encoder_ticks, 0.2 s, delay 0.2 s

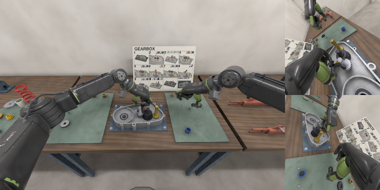R joints 85 62 -84 105 93 -55 -9, 490 -218 118, 0 0 -100, 64 77 0, 30, tips 15 16 107, 16 78 107, 6 43 74, -10 40 66, -21 39 59. L joints 74 21 -77 72 101 -63 -43, 527 -4 55, -3 -3 -100, -7 100 -3, 5, tips 18 -32 106, 18 -60 107, 6 -45 63, -10 -43 56, -22 -42 51. Torso joints 331. Base. Head 0 43. Camera 105 -2 537, 73 0 -68, 0 -100 0
3012,2757,1087,3246,3111,1424,1943,30,15,16,107,16,78,107,6,43,74,-10,40,66,-21,39,59,2891,2291,1173,2868,3192,1332,1563,5,18,-32,106,18,-60,107,6,-45,63,-10,-43,56,-22,-42,51,331,0,0,2048,2048,2538

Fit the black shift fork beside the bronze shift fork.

3012,2757,1087,3246,3111,1424,1943,30,15,16,107,16,78,107,6,43,74,-10,40,66,-21,39,60,2890,2291,1173,2867,3192,1332,1562,11,18,-27,107,18,-64,107,6,-46,63,-10,-43,56,-21,-42,51,331,0,0,2048,2049,2538
